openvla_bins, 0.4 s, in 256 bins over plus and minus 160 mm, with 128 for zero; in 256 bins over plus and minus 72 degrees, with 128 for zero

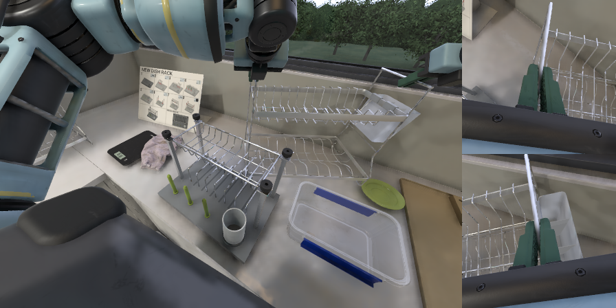R 486 -199 425, 3 -2 100, 100 5 -3, 5. L 65 -219 435, 3 -3 100, 100 5 -3, 5. Base. Head 26 43. Camera 1353, 0 -73 -68

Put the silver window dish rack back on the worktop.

124 123 124 128 129 127 0 124 126 128 127 129 127 0 128 128 128 128 128
